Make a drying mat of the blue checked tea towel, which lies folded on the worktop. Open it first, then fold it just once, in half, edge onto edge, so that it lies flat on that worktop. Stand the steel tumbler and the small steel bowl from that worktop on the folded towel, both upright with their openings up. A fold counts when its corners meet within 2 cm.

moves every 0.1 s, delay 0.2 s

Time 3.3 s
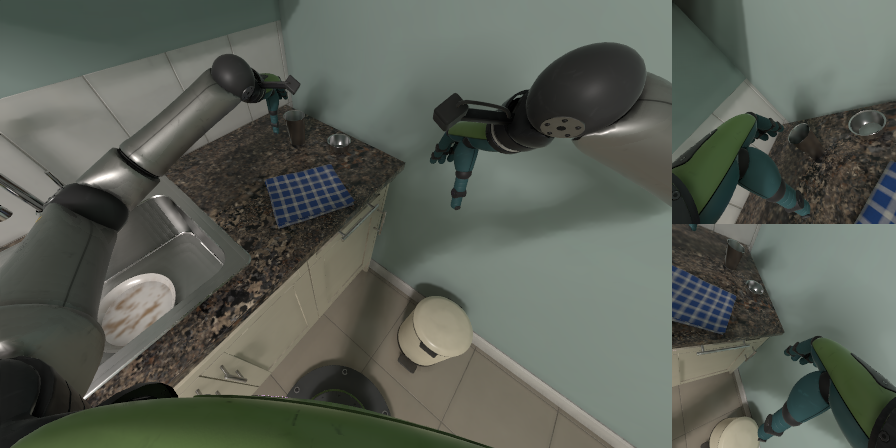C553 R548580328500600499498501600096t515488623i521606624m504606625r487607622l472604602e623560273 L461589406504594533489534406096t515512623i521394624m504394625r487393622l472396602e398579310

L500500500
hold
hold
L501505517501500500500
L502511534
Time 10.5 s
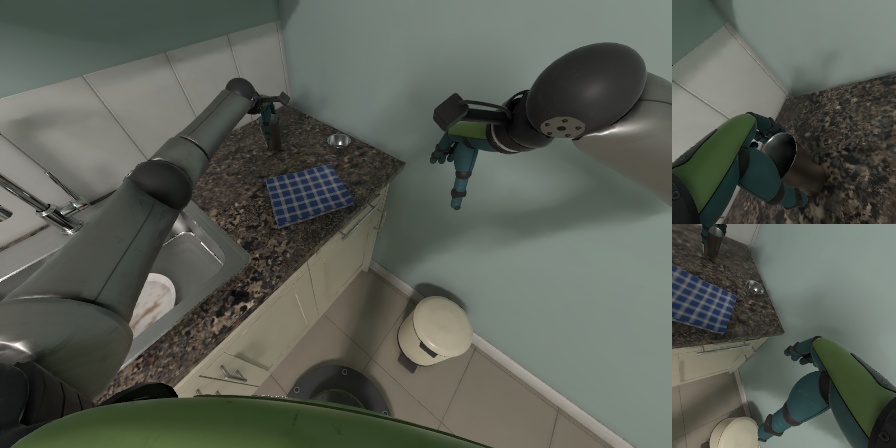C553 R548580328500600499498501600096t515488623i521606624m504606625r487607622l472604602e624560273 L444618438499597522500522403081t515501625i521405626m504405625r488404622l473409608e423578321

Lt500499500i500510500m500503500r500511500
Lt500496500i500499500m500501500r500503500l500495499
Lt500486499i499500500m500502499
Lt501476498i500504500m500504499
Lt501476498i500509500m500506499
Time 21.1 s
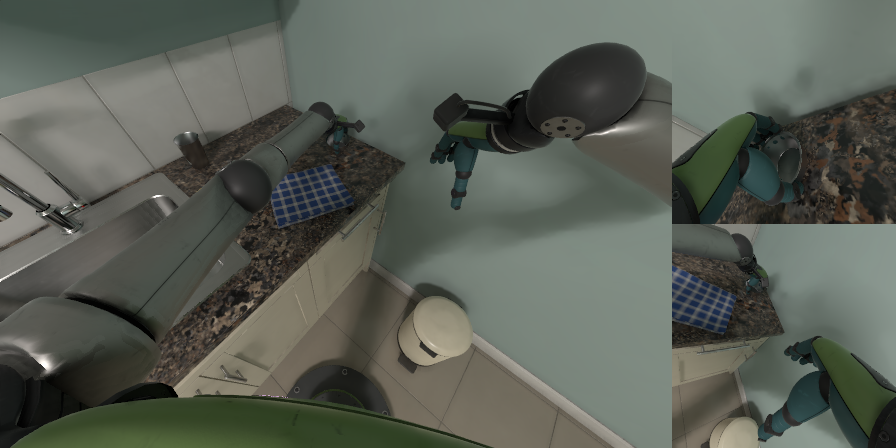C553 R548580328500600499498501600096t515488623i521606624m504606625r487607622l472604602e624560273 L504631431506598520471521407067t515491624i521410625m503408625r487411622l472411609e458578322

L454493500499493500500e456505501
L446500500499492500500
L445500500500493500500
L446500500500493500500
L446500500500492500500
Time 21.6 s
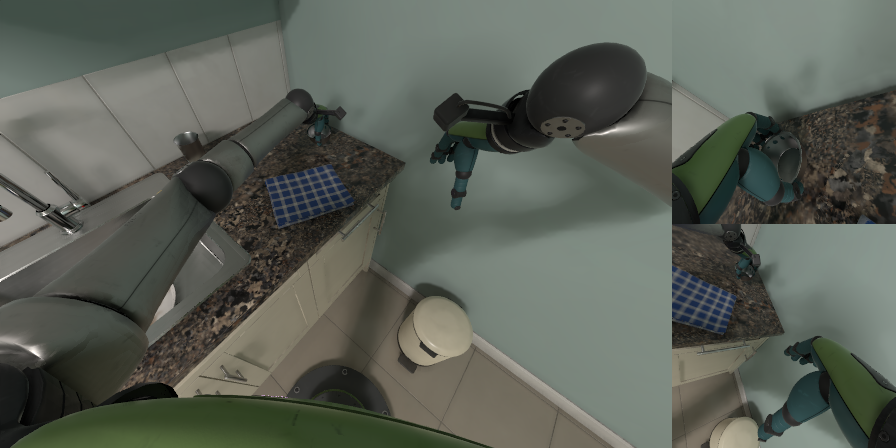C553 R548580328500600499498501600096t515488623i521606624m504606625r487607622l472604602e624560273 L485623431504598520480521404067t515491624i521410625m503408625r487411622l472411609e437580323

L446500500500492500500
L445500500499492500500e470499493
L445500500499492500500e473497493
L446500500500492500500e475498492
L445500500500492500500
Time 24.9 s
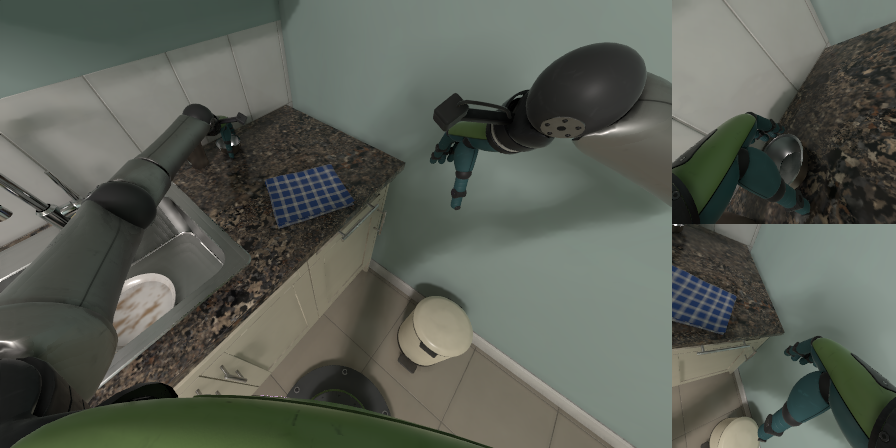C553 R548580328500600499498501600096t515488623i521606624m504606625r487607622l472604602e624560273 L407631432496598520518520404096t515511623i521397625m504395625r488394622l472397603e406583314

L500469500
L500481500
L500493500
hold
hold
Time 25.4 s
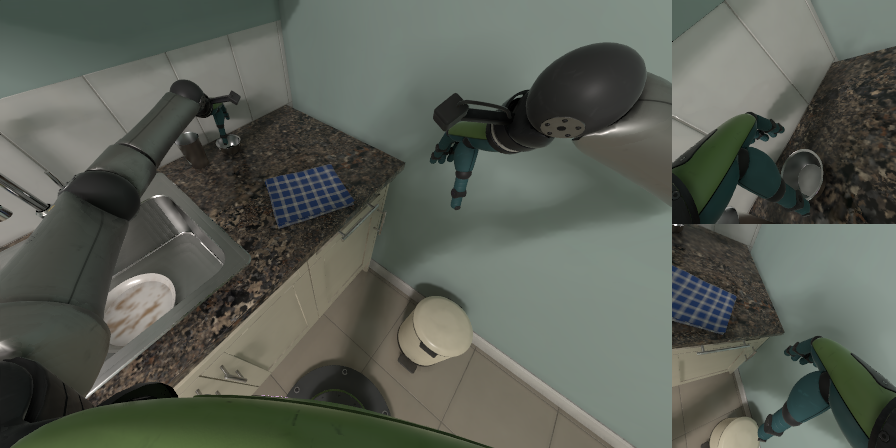C553 R548580328500600499498501600096t515488623i521606624m504606625r487607622l472604602e624560273 L407617432496598520518521404096t515511623i521397625m504395625r488394622l472396603e403577314

hold
Li499498499m500507500r500502500
Li497498499m500532494r500521500l501508504
Lt500501500i495497499m501554472r500549487l504537505
Li495496498m502551455r502561457l507561486
Lm503528461r502542448l506555458
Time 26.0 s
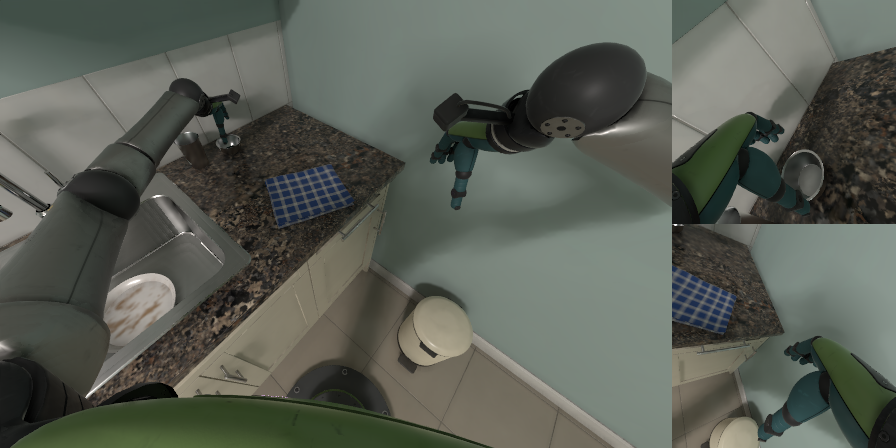C553 R548580328500600499498501600096t515488623i521606624m504606625r487607622l472604602e624560273 L407617432496598520518520404089t515511623i519398625m504416623r488407623l472401605e403577314

Lm503508477r502517462l502527454
Lm500502491
Lm500501495
Lr500499495l501500496
hold
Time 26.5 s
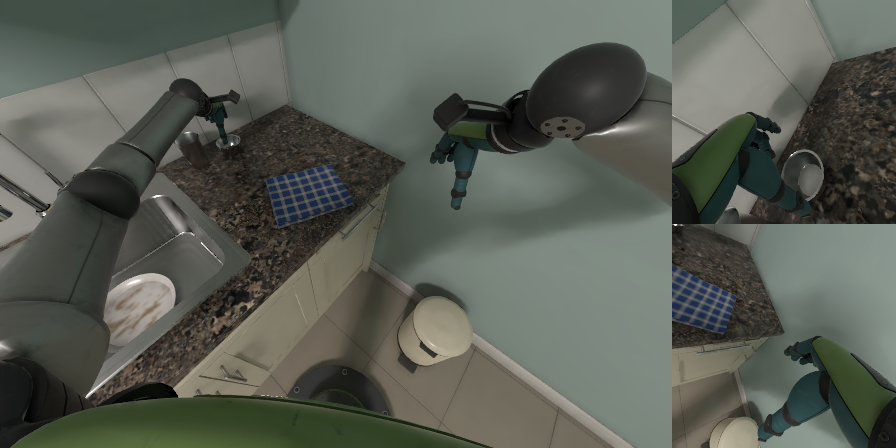C553 R548580328500600499498501600096t515488623i521606624m504606625r487607622l472604602e624560273 L407617432496598520518520404071t515512623i515394624m507456577r490461571l478461562e403577314

hold
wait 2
Ri498500500m500487500r500495501
Ri496500500m500461491r500472499l501485506
Ri495500500m501443468r501440477l505454502
Rm502453453r502441452l507436478
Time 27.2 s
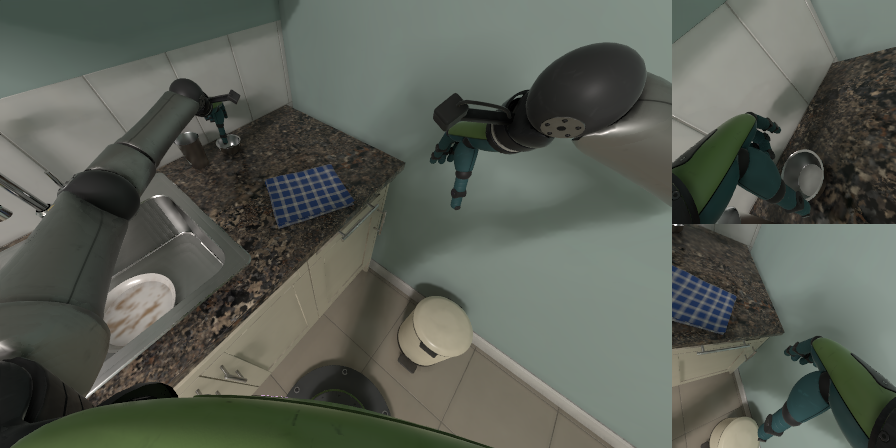C553 R548580328500600499498501600096t515488623i521606624m504604625r487606622l472604602e624560273 L407617432496598520518520404071t515512623i515394623m506457575r490460566l479461559e403577314

Ri498500500m502476459r504465447l506452454
Rm501494478r503491467
Rr500500488l501499477
Rl500501493
Rr500500498l500501497
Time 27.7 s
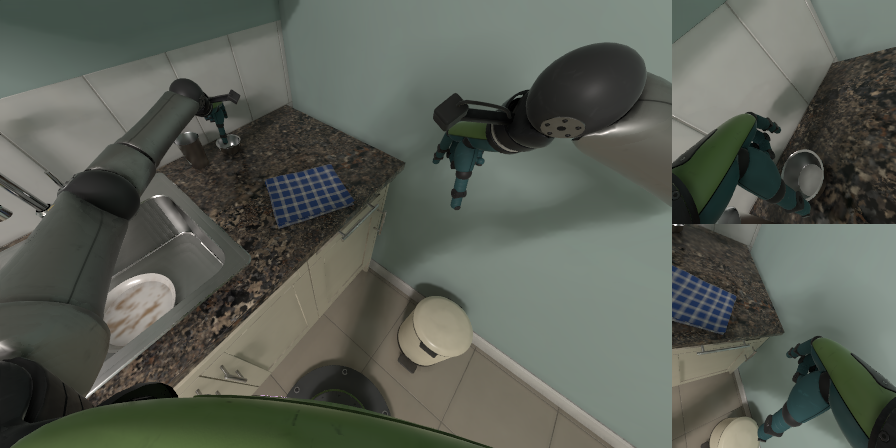C553 R548580328500600499498501600072t515488623i516605624m506544576r490540570l478538567e624560273 L407617432496598520518520404071t515512623i515394623m506457575r490460566l479461559e403577314

hold
Rr500500499
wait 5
R496513496502494500500t500505501i499495501 L515502492t500490501i500512502
R492526491504488501500t500511501i499489501 L530503484499499500500t500485501i500517502
R491534487505484502500t500511501i500489501 L538504479498499500500t500485501i500517501
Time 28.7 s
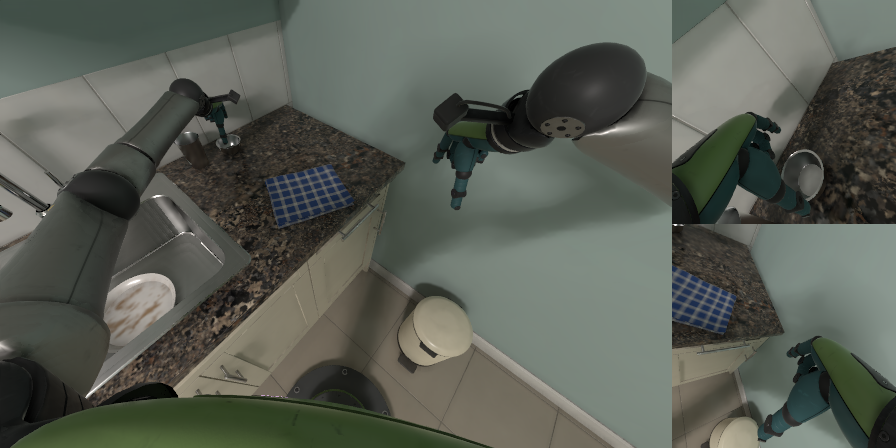C553 R548580328500600499498501600072t515488623i516605624m506544575r490540566l478539560e624560273 L407617432496598520518520404071t515512623i515394623m506457575r490460566l479461559e403577314

R490535488505483502500t500513500i500488500 L539504478497500499500t500488500i500512500
R489537487505482501500t500512500i500487500 L542505476497500499500t500488500i500512500
R490536487505483501500t500513500i500487500 L543504476497500499500t500486500i500512500e499505497
R492532489505485502500t500514500i500487500 L544505475497500499500t500488500i500512500e502504500
R492527491504487502500t500512500i500488500 L545504475497500499500t500490500i500505500
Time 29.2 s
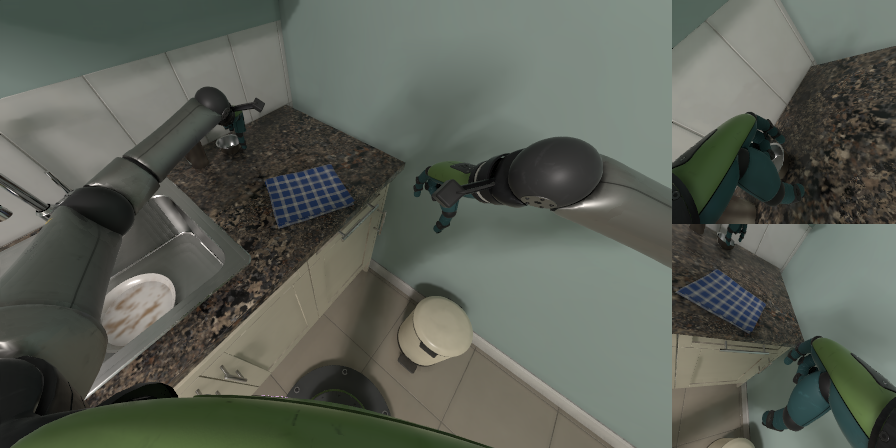C553 R544595323497600507473493596050t515502624i515591625m506544575r490540566l478539560e629571263 L424618422497598517519518403043t515494624i515415625m506457575r490460566l479461559e399582310

R495515495502493501500t500510500i500490500 L546505475496500500500t500493500i500505500
R499505498t500507500i500495500 L546505475496500500500t500500499i500504500m500500499
Rt500502500i500497500 L546505475497500499500t501494498i501512498m500500498r500500498l500499499
R500500500500500500500t500502500 L545505474497500499500t500501500i500501500m500499500r501500500l501500500e515506505
Rt500504499i500493499m500500499l501500499 L546505475497500500500t500492499i500506498m500500499r500500499l500500499e518505507
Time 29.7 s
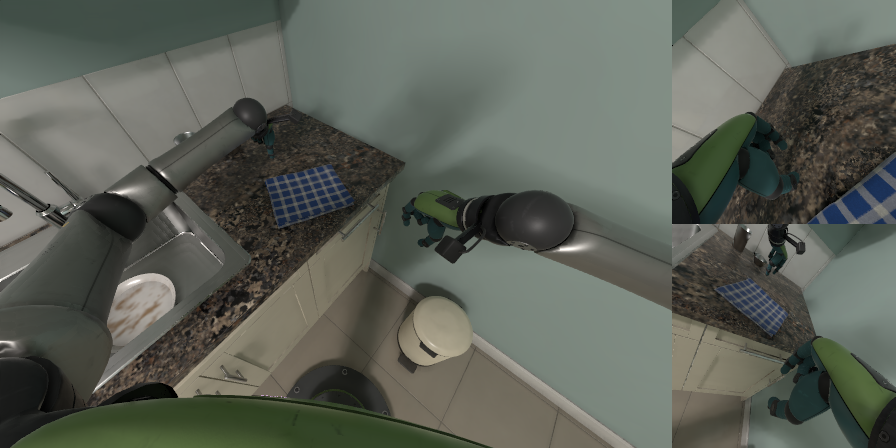C553 R540608319493599512454486588021t515521624i515571625m506544574r490540566l478539560e631576256 L451621406497599512519512403020t515478624i515428625m506457574r490460566l479461559e402586310

Rt500501500i500499500m501500500 L546504475497500500500t499502501i499496501m500500501r500500501l500500501e521505507
Rt500505499i500495499m500500499 L546505474497500499500t500498500i500502500e523507507
Rt500499501i500502501m500500501 L545505475497500499500t500502501i500496501e525507507
L544505475496500500500e527506507
L545504475497500500500e529506506
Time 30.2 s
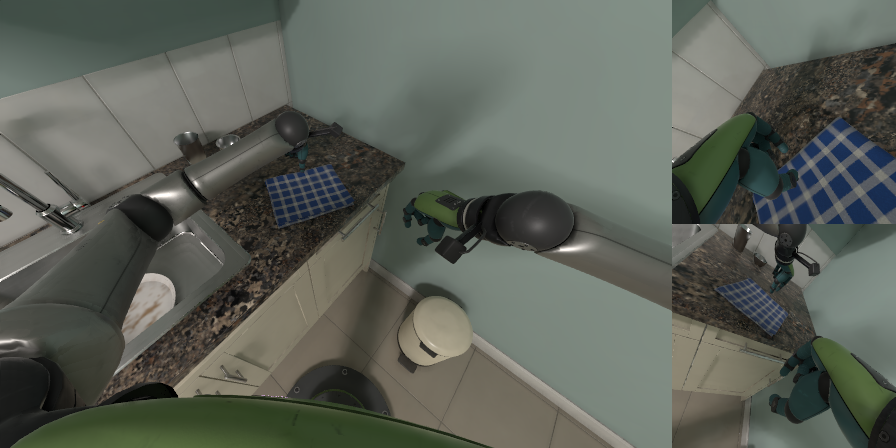C553 R540608319493599512454486588016t515524624i515568625m507543574r490540566l479539559e631576256 L475623392499600507520507402016t515476624i515432625m506457574r490460566l478461559e412590313

L541504477497500499500e528506505
L537505479e526505504
L534504481498500500500
L530503483498499500500
L519502490
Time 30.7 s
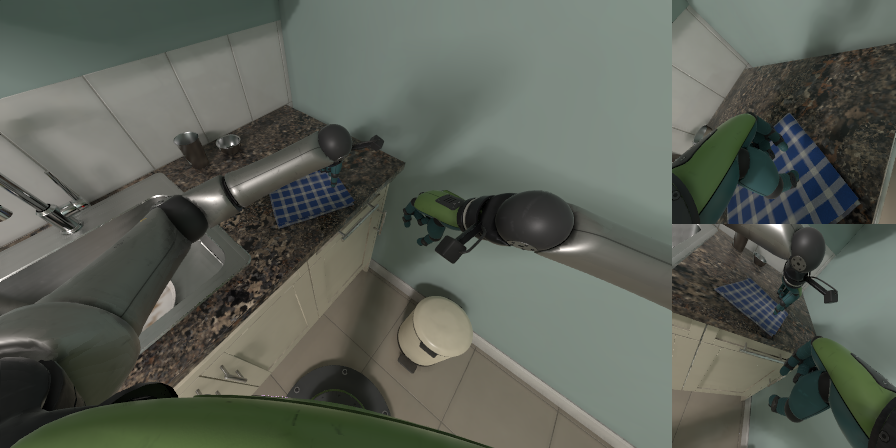C553 R540608319493599512454486588018t515523625i515569626m506543575r490540566l479539559e631576256 L498626379500600502520502402018t515476624i516430625m506457574r490460566l478461560e427593316

L506501497
hold
hold
L497508495
L494516491
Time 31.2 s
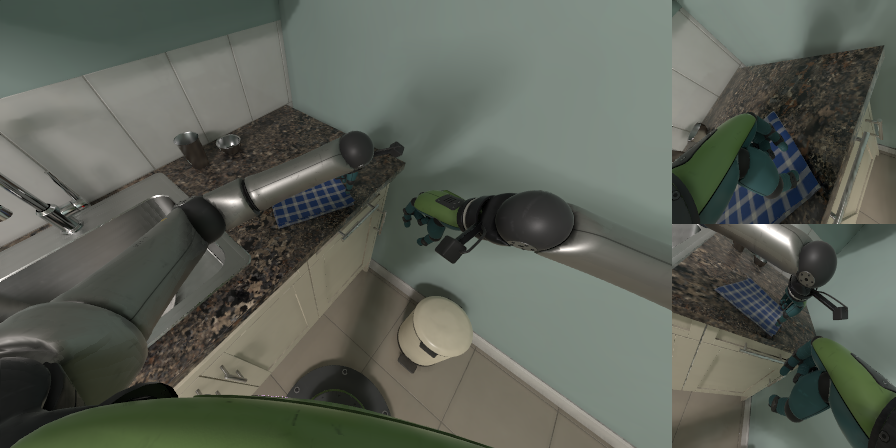C553 R540608319493599512454486588018t515523625i515570626m506543575r490540566l479539559e631576256 L506627374500600500521500402018t515476624i516430625m506457574r490460566l478461560e433594317

L495517492
L498512496
L500510499
L500508500
hold
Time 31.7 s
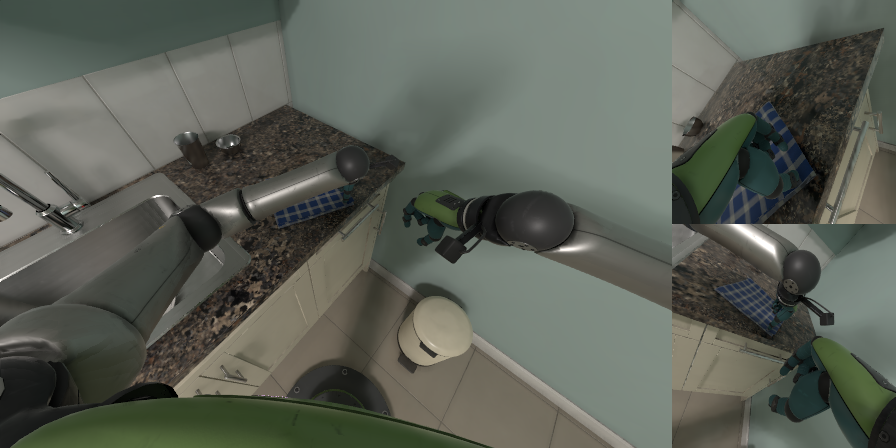C553 R540608319493599512454486588018t515523625i515570626m506543575r490540566l479539559e631576256 L505633371500600500521500402018t515476624i516430625m506457574r490460566l478461560e431598314

hold
L499500500
L499498500
L500499500
L500501500
hold
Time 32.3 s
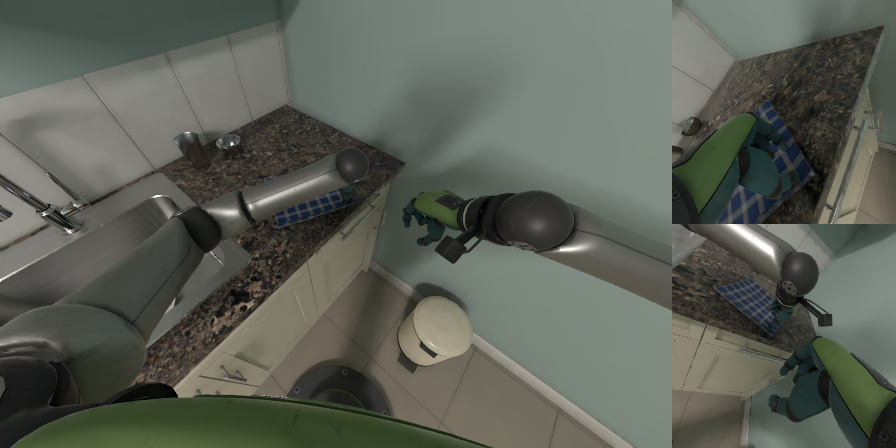C553 R540608319493599512454486588018t515523625i515570626m506543575r490540566l479539559e631576256 L505634371500600500521500402018t515476624i516430625m506457574r490460566l478461560e431599314

hold
hold
Lt500494500i500504500
hold
Lt500494500
Lt500495500i500504500
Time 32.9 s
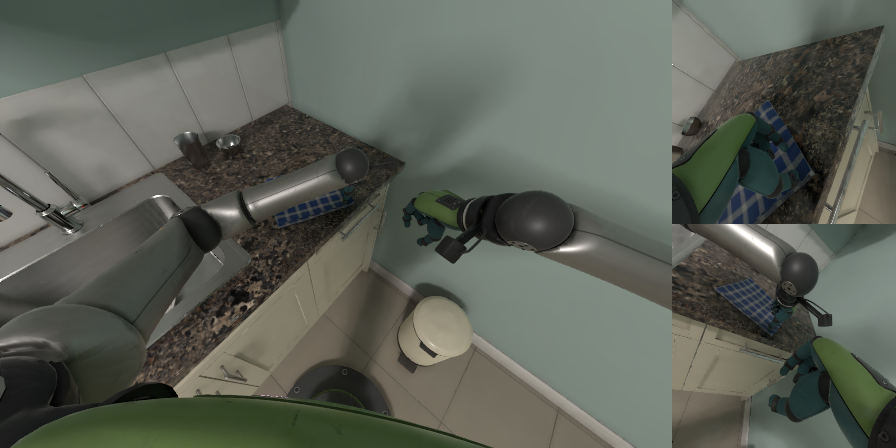C553 R540608319493599512454486588018t515523625i515569626m506543575r490540566l479539559e631576256 L505634371500600500521500402015t515474625i516432625m506457574r490460566l478461560e431599314

Lt500496500i500504500
Lt500495500i500504500
Lt500495500i500505500
Lt500495500i500505500
Lt500495500i500505500
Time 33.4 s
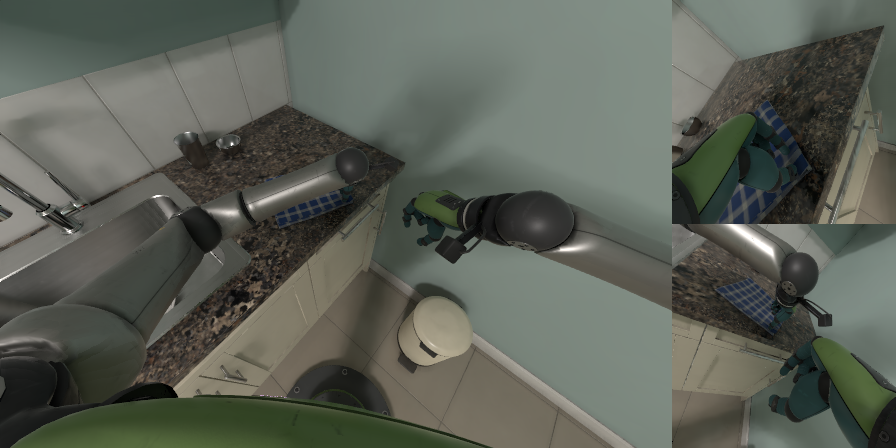C553 R540608319493599512454486588018t515523625i515569626m506543575r490540566l479539559e631576256 L505634371500600500521500402005t515467625i516437625m506457574r490460566l478461560e431599314

Lt500495500i500505500
Lt500494500i501505500
Lt500494500i501505500
Lt500493499i501506499
Lt500493499i501507499
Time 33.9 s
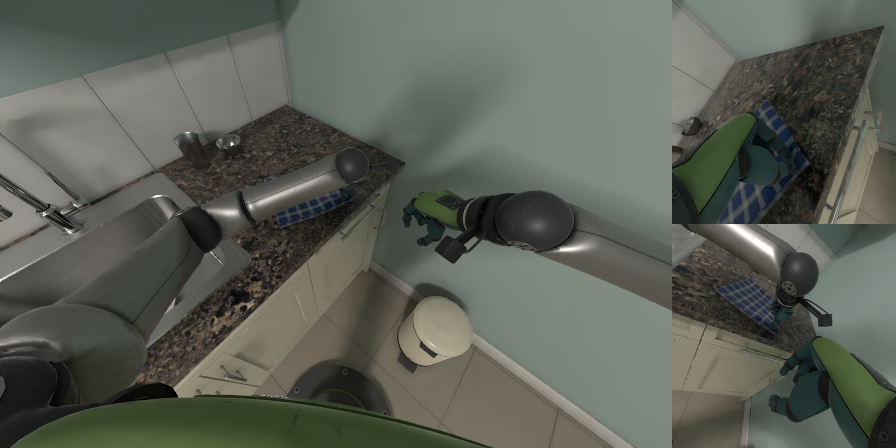C553 R540608319493599512454486588018t515523625i515569626m506543575r490540566l479539559e631576256 L505634371500600500521500402000t515461625i516444626m506457574r490460566l478461560e431599314

Li501507498
Lt500494498
Lt501488496i502511496m500500498r500500498l501500498
Lt501484494i502515494m500500497r500500497
Lm500500497l501500497
Li502515495m500500497r500500497
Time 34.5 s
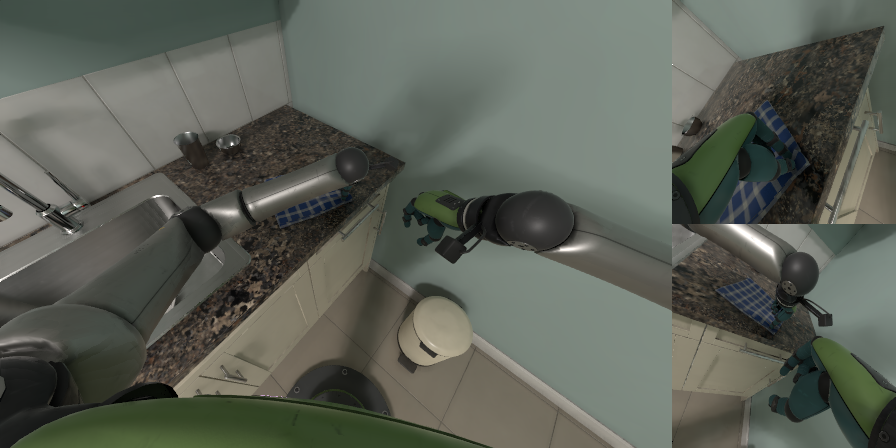C553 R540608319493599512454486588018t515523625i515569626m506543575r490540566l479539559e631576256 L505634371500600500521500402000t515460626i517445626m506457573r490460565l479461559e431599314

Lm500500497r500500497l501500498
Lm500500497l501500498
Lm500500497r500500497l500500498
Lm500500497l500500498
Lm500500497r500499497l500500498
Lm500500497r500499497l500499498
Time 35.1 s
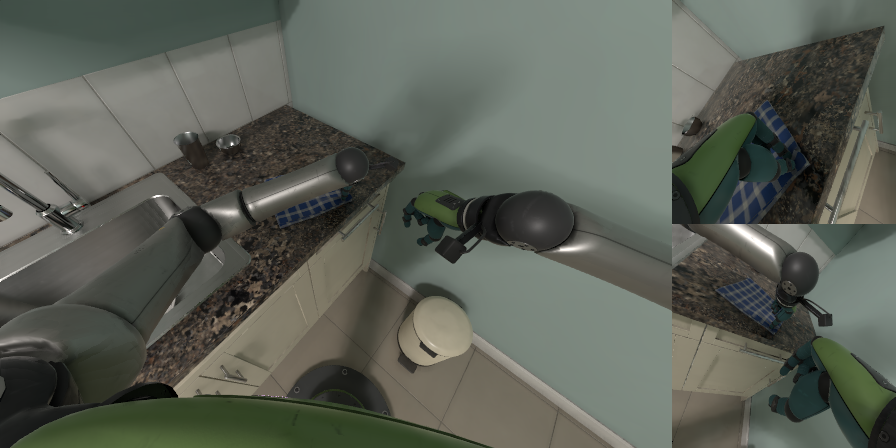C553 R540608319493599512454486588018t515523625i515569626m506543575r490540566l479539559e631576256 L504634371500600500521500402000t515460626i516446626m506456568r490460561l479461555e431599314

Ll500499498
Lm500499498r500499498
Ll500499499
Lr499499499
Lm500499499r499498499l500499499
L499496503t502479492i504519492
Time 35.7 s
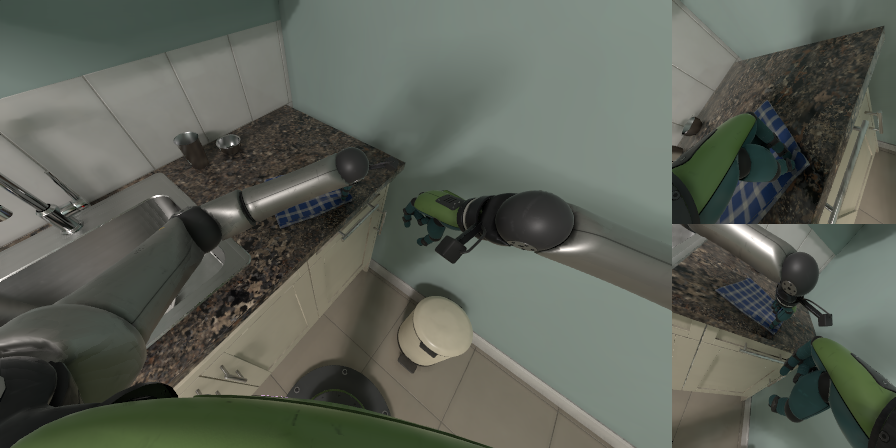C553 R540608319493599512454486588018t515523625i515569626m506543575r490540566l479539559e631576256 L504634371500600500521500402000t515460626i516446626m506455563r490458556l478459551e431599314

L496488508t502477491i504521491
L493482512e496487506
L492479513
L494484509t502477491
L498492504
hold
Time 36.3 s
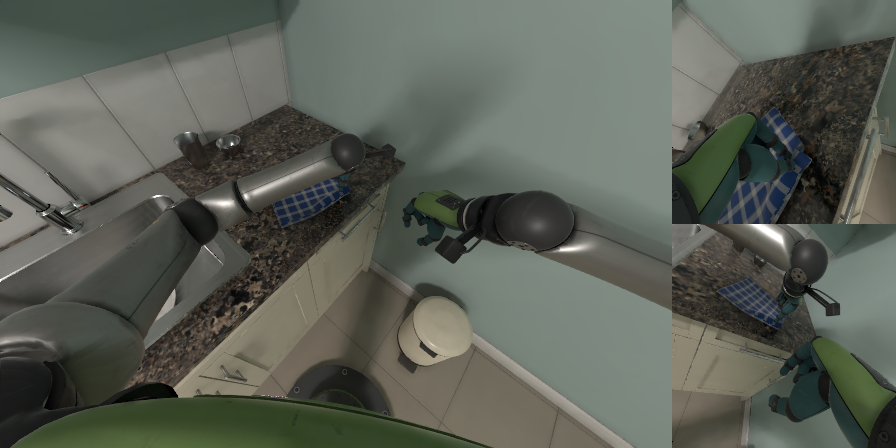C553 R540608319493599512454486588018t515523625i515569626m506543575r490540566l479539559e631576256 L502627375500600500521500402000t515460626i516447626m506455563r490457556l478458551e430594316

hold
hold
hold
L502506496
L505512492
L506514491
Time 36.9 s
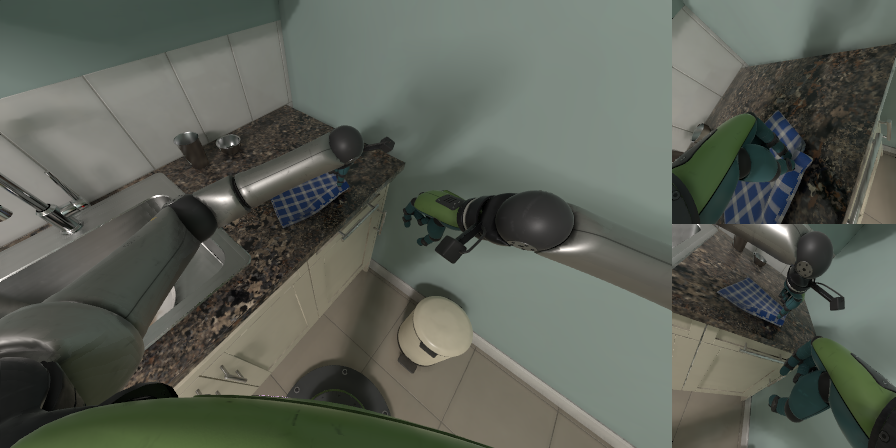C553 R540608319493599512454486588018t515523625i515569626m506543575r490540566l479539559e631576256 L501625376500600500521500402000t515460626i516447626m506455563r490457556l478458551e429593317

L505513492
L504512492
L504511492
L502506496
L501502499
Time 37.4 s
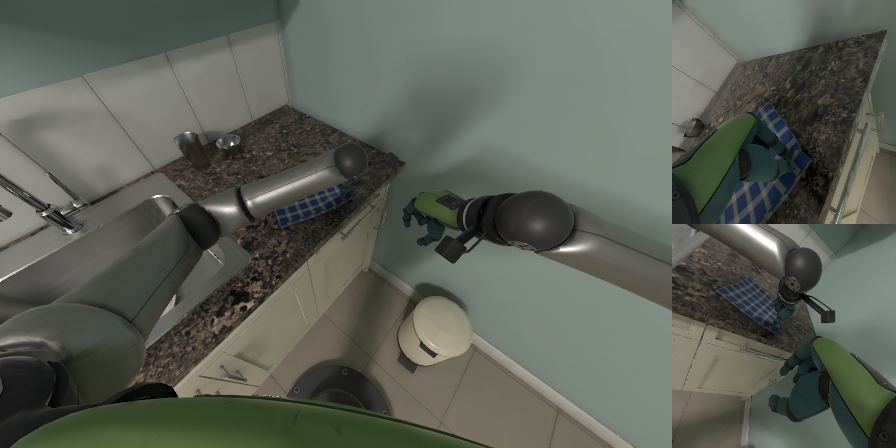C553 R540608319493599512454486588018t515523625i515570626m506543575r490540566l479539559e631576256 L504633372500600500521500402000t515460626i516447626m506455563r490457556l478458551e430597315

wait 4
Lt501486495i502512495m500501503r500501502l500501501
Lt500503498i500496499m500501506r500502506l501502506
Lt500515499i499485500m500502506r500501506l501502505
Lt500518499i499483499m500501508r500502508l501501507
Lr500501505
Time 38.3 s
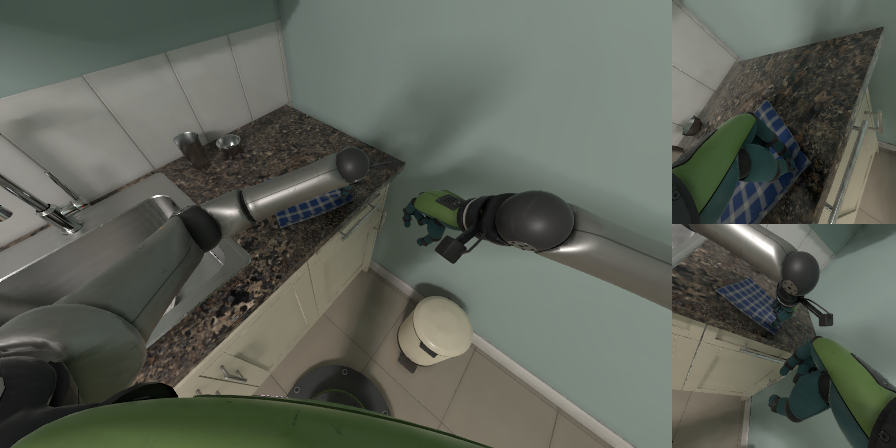C553 R540608319493599512454486588018t515523625i515569626m506543575r490540566l479539559e631576256 L505633371500600500521500402000t515460625i516445626m506456565r490458558l478460552e431598314

Lt500507500i499495500m500500505
Lt500501500l500500501
Lr500500501
Li500501500
hold
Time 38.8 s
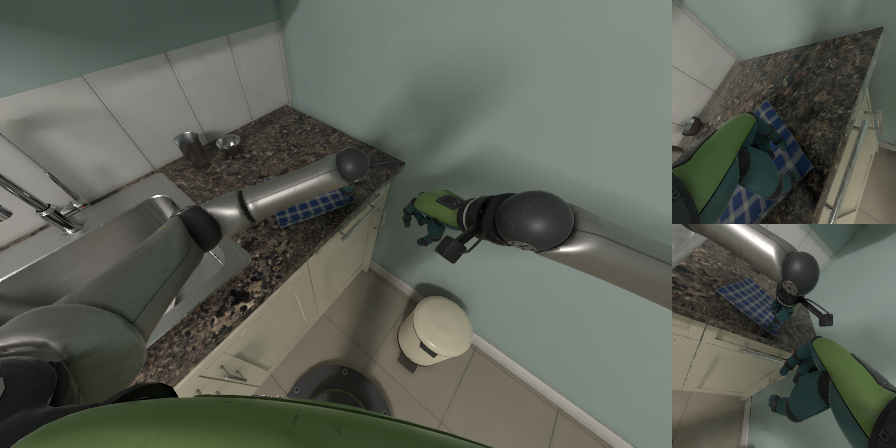C553 R540608319493599512454486588018t515523625i515570626m506543575r490540566l479539559e631576256 L505634371500600500521500402018t515476624i515430626m506457574r490460566l478461559e431598314

hold
hold
hold
L500488500
L500478500
L500482500
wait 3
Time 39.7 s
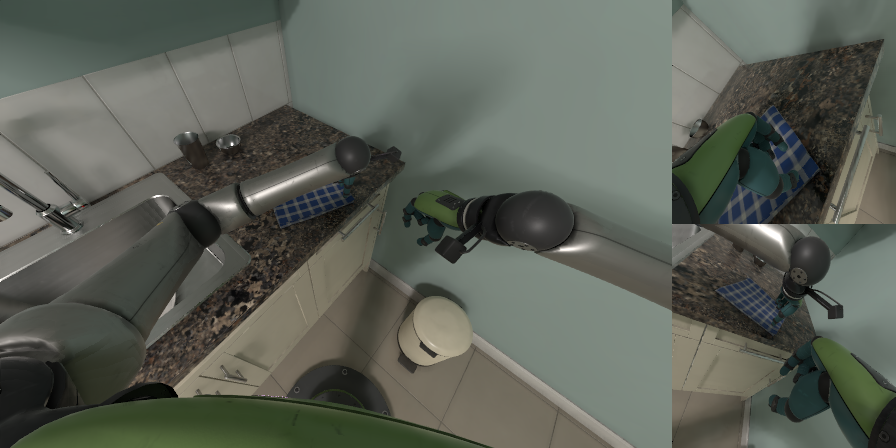C553 R540608319493599512454486588018t515523625i515569626m506543575r490540566l479539559e631576256 L505627371500600500521500402018t515476624i515430626m506457574r490460566l478461559e431596316

L504507501
L507512501
L507512501
L504508501e502500500
L502504500
L501501500
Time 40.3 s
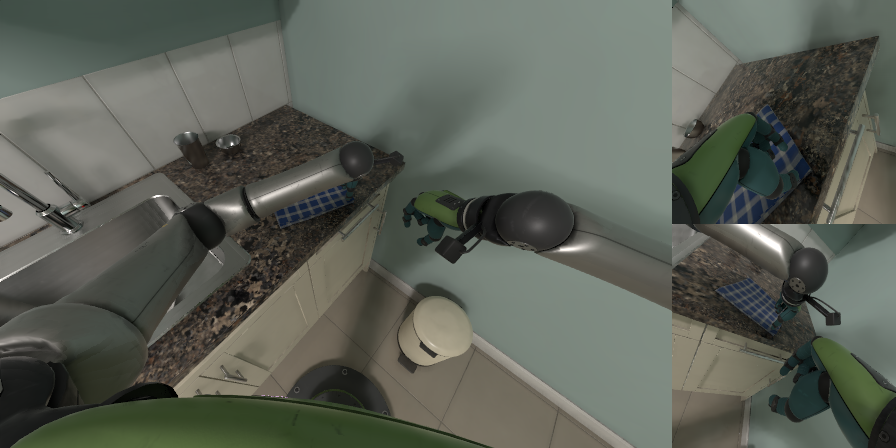C553 R540608319493599512454486588018t515523625i515570626m506543575r490540566l479539559e631576256 L507631371500600500521500402018t515476624i515430626m506457574r490460566l478461559e433598315

hold
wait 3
L500501500
L500502500
hold
hold
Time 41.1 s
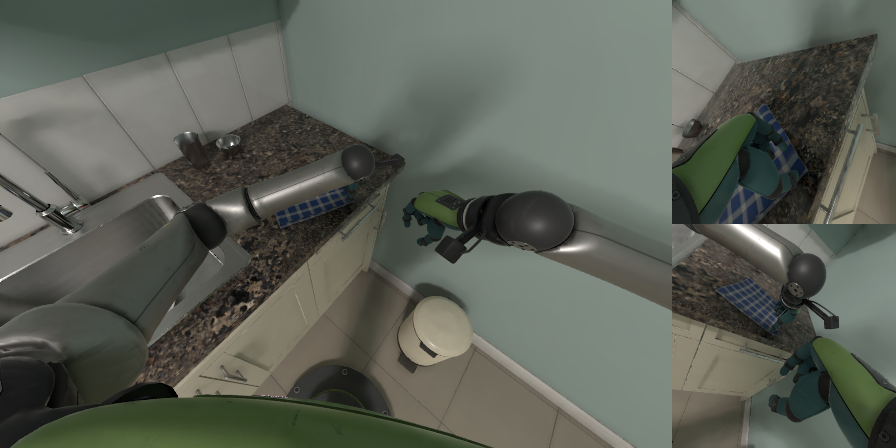C553 R540608319493599512454486588018t515523625i515570626m506543575r490540566l479539559e631576256 L507632371500600500521500402018t515476624i515430626m506457574r490460566l478461559e433597315

hold
Lt500495500i500506500
hold
Li500506500
Lt500496500i501506500
Lt500496500i501506500
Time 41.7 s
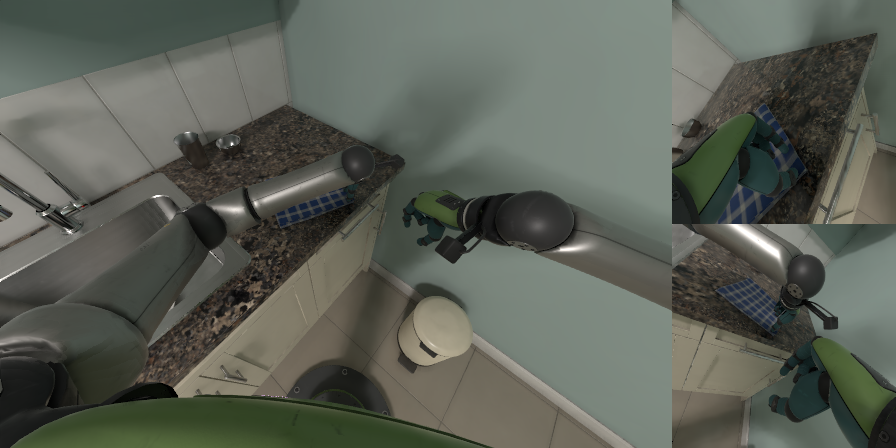C553 R540608319493599512454486588018t515523625i515570626m506543575r490540566l479539559e631576256 L507633371500600500521500402011t515472624i515435626m506457574r490460566l478461559e433597315

Li501506500
Lt500496500i501506500
Lt499496500i500506500
Lt499496500i500506500
Lt500496500i501507499
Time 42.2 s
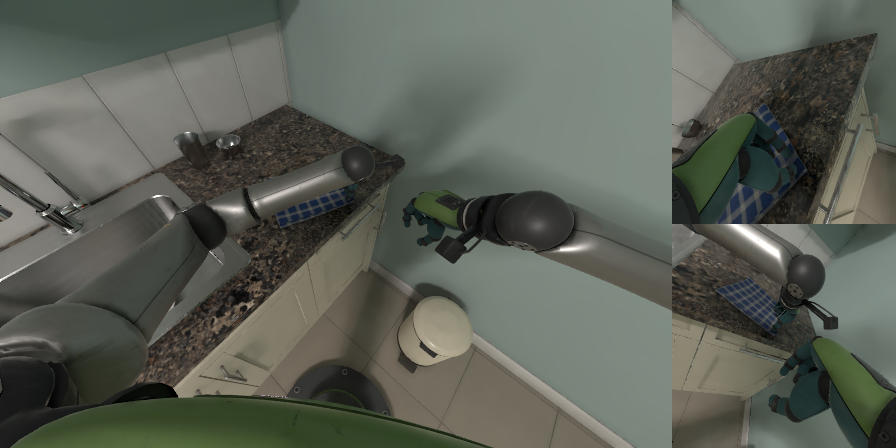C553 R540608319493599512454486588018t515523625i515569626m506543575r490540566l479539559e631576256 L507633371500600500521500402002t515467624i516443626m506457574r490460566l478461559e433597315

Lt500496500i501507498
Lt500495500i501506498
Lt500495500
Lt500494500
Lt500493499
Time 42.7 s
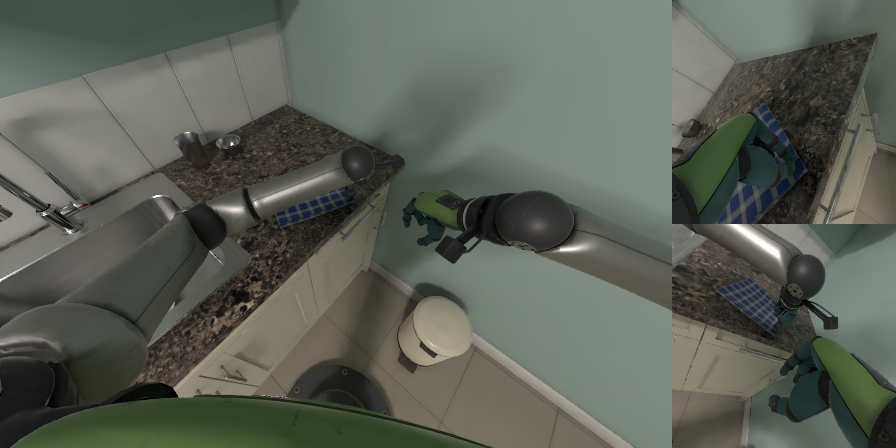C553 R540608319493599512454486588018t515523625i515569626m506543575r490540566l479539559e631576256 L507633371500600500521500402000t515462625i517450625m506457574r490460566l478461559e433597315

Lt500492499
Lt501492499
Lt501493499i500501500
Lt501493497i501505498m500500499r500500499
Lt501487496i502513496m500500497r500500497l501500498
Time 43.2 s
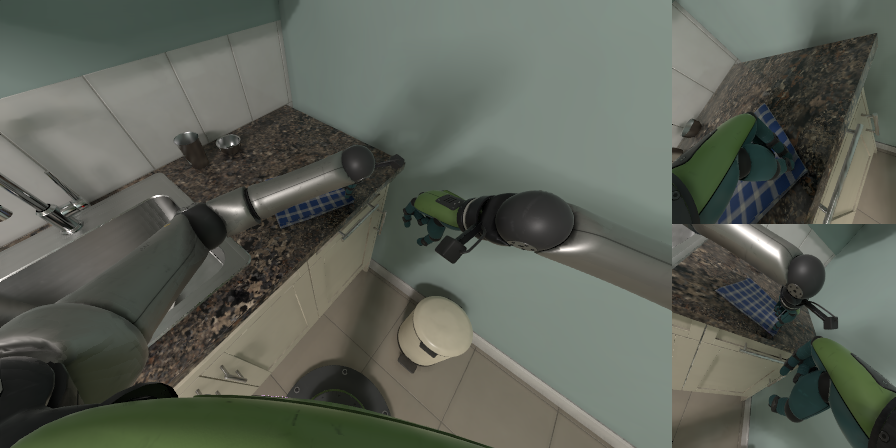C553 R540608319493599512454486588018t515523625i515570626m506543575r490540566l479539559e631576256 L507633371500600500521500402000t514459626i517448626m506457574r490460566l478461559e433597315

Lt502485495i503516494
Lm500500497r500500497l501500497
Lm500500497r500500497l501500497
Lm500500497r500500497
Li501515494m500500497r500500497l500500498
Lm500500497r500500497l500500498
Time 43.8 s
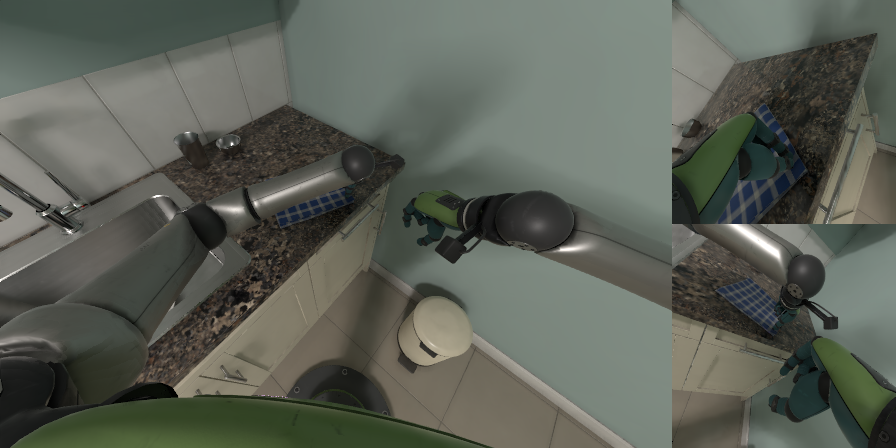C553 R540608319493599512454486588018t515523625i515569626m506543575r490540566l479539559e631576256 L507633371500600500521500402000t514457625i518448626m506457571r490460563l479461557e433597315

Lm500500497l500500498
Lm500500497r500499497l500499498
Lm500500497l500499498
hold
Lm500499498r500499499l500499499
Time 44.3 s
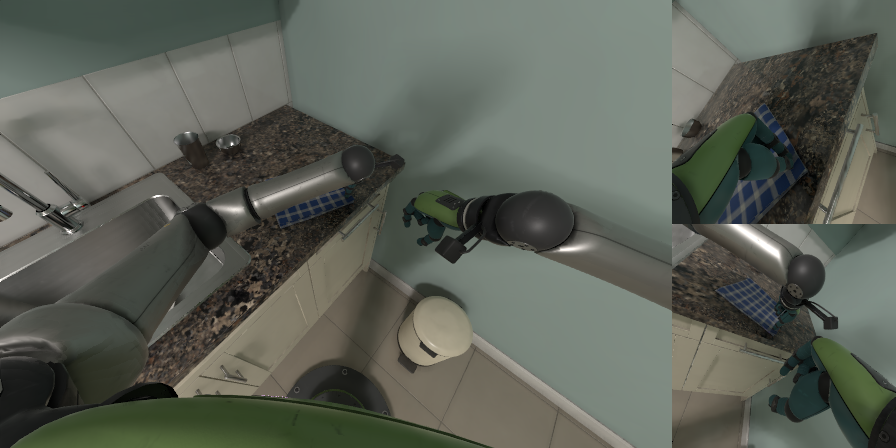C553 R540608319493599512454486588018t515523625i515569626m506543575r490540566l479539559e631576256 L507633371500600500521500402000t514457625i516448626m506456566r490460559l479461553e433597315

Ll500499499
Lm500499499r500499499l500499499
Lr499499499
Lr499498499
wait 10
L500498500t502488496i502513495r500500501l500500501
L500497500t502499499i501502499m500501504r500502504l501502502
Lt501513500i499488500m500501506r501503508l500501504
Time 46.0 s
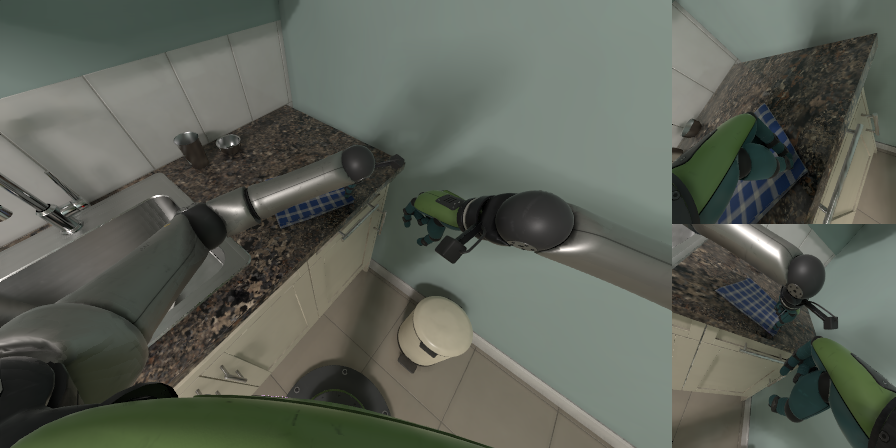C553 R540608319493599512454486588018t515523625i515569626m506543575r490540566l479539559e631576256 L507633371500600500521500402000t514457625i516448626m506455563r490457556l478458551e433597315

L500499500t502517499i499482500m500502509r500502505l501502505
Lt500517500m500502505
Lt500510499m500501504r500500502l500500502
Lm500500502l500500502
Lr500500502
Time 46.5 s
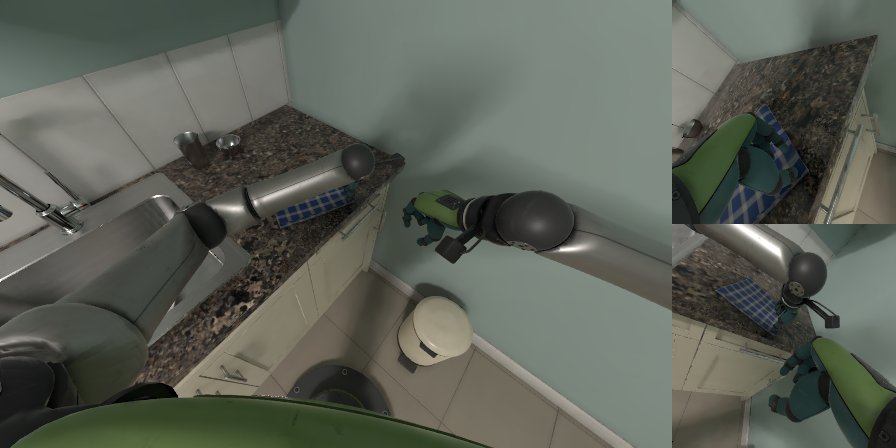C553 R540608319493599512454486588018t515523625i515570626m506543575r490540566l479539559e631576256 L507632371500600500521500402014t515474625i516431626m506458571r490460562l478461556e433597315

Lt500501500m500499501r500500502
Lm500499501r500500502l501500502
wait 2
L500502500
L500504500
L500504500
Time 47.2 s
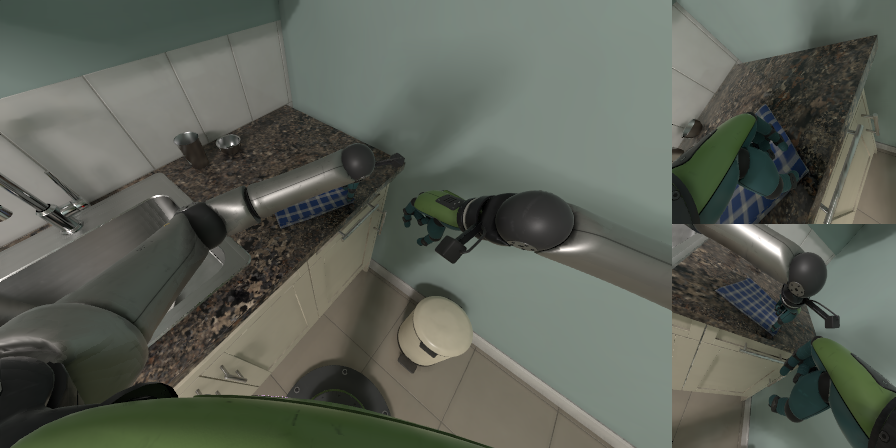C553 R540608319493599512454486588018t515523625i515569626m506543575r490540566l479539559e631576256 L507632371500600500521500402018t515477624i516430626m507457574r490460566l479461559e433597315

L500503500
hold
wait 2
Lt500495500i499506500
hold
Lt500495500i500507500
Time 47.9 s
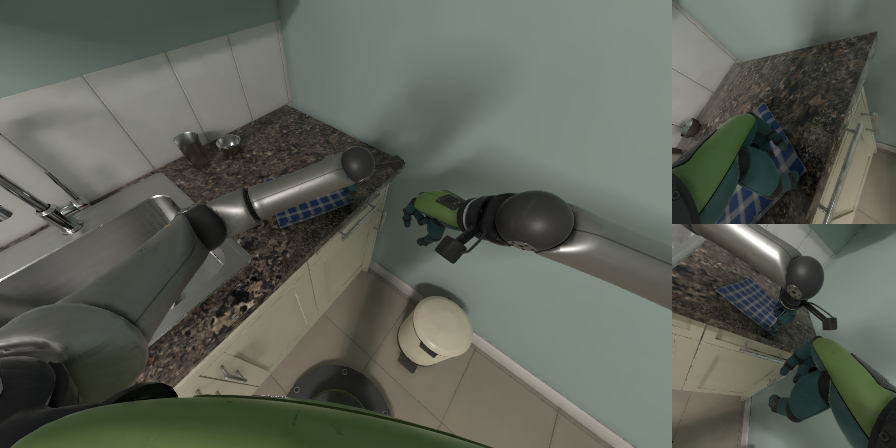C553 R540608319493599512454486588018t515523625i515569626m506543575r490540566l479539559e631576256 L507633371500600500521500402018t515477624i516430626m507457574r490460566l479461559e433598315

Lt500495500i501507500
Lt500496500i501507500
Lt500496500i501507500
Lt500495500i501507500
Lt500495500i501507500
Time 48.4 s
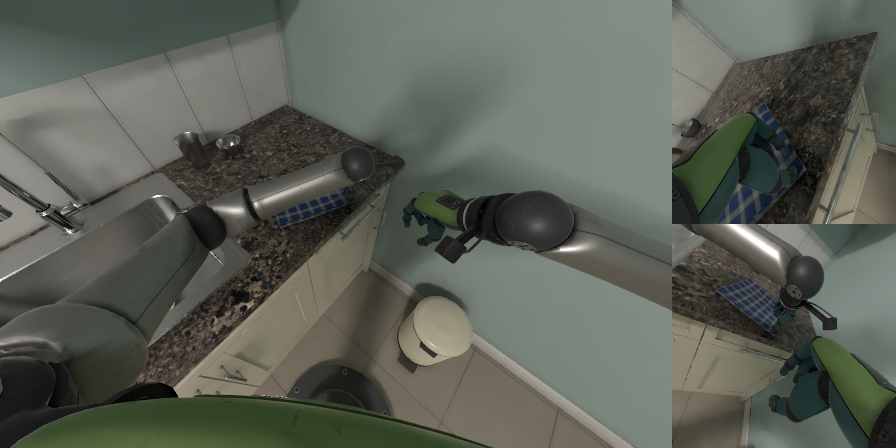C553 R540608319493599512454486588018t515523625i515569626m506543575r490540566l479539559e631576256 L507633371500600500521500402006t515469624i516439626m507457574r490460566l479461559e433598315

Lt500495500i501507499
Lt500495500i501508498
Lt500495500
Lt500495500
Lt500493499
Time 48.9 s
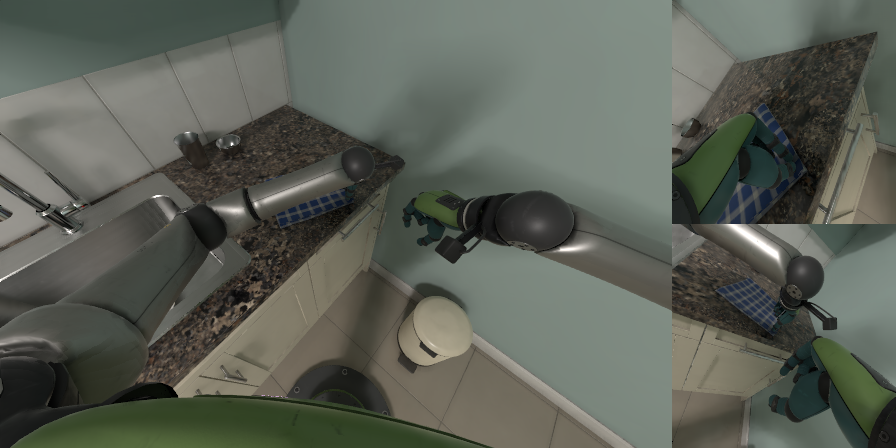C553 R540608319493599512454486588018t515523625i515569626m506543575r490540566l479539559e631576256 L507633371500600500521500402000t515463625i517450625m507457574r490460566l479461559e433598315

Lt500492499
Lt500492499
hold
Lt501494498i501505499
Lt501490496i501509497m500500498r500500498l500500498
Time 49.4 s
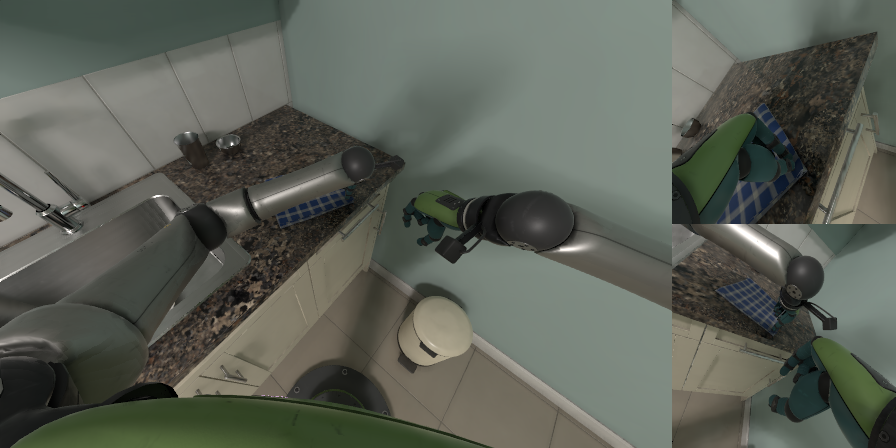C553 R540608319493599512454486588018t515523625i515569626m506543575r490540566l479539559e631576256 L507633371500600500521500402000t514460626i517449626m507457574r490460566l479461559e433598315

Lt502486494i502514494m500500497r500500497
Li502514495m500500497l501500497
Lm500500497r500500497
Lm500500497r500500497l501499498
Lm500500497r500500497l500500498
Lm500500497r500500497l500500498
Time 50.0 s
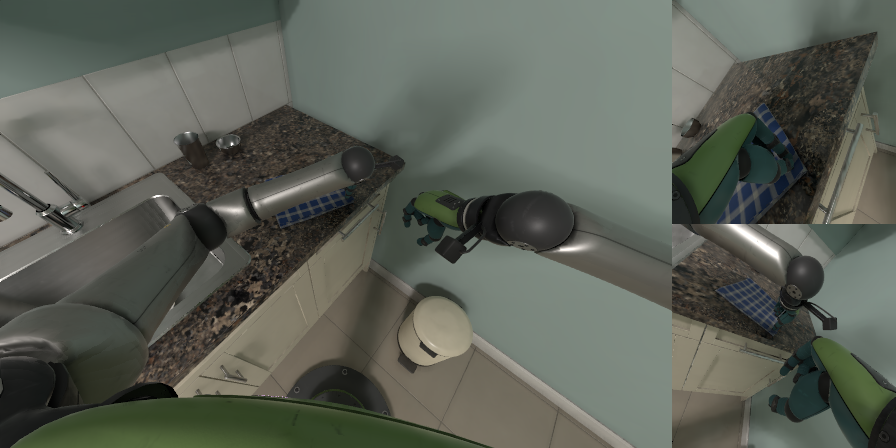C553 R540608319493599512454486588018t515523625i515569626m506543575r490540566l479539559e631576256 L507633371500600500521500402000t514459625i517449625m507457570r490460563l479461557e433598315

Lm500500497r500500497l500500498
Lm500500497l500499498
Lm500500497r500499497l500499498
Lm500499498l500499498
Lm500499498
